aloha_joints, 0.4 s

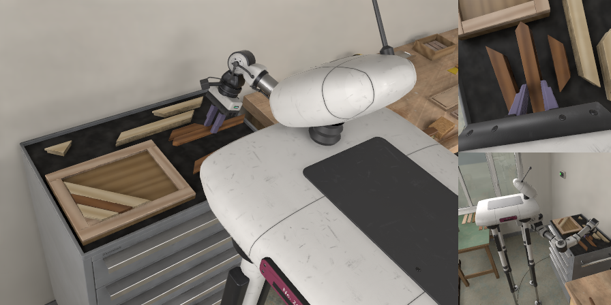R joints 76 84 -74 97 -75 99 -66, 700 -177 65, 1 35 -94, 100 0 1, 26. Torso joints 679. Base. Camera -195 521 978, 56 -49 -67, -57 -81 12
[1.320, 1.469, -1.286, 1.691, -1.303, 1.722, -1.155, 0.24, 0.679, 0.000, 0.000, 0.000]

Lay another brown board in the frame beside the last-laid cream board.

[1.318, 1.471, -1.284, 1.700, -1.300, 1.721, -1.144, 0.00, 0.679, 0.000, 0.000, 0.000]
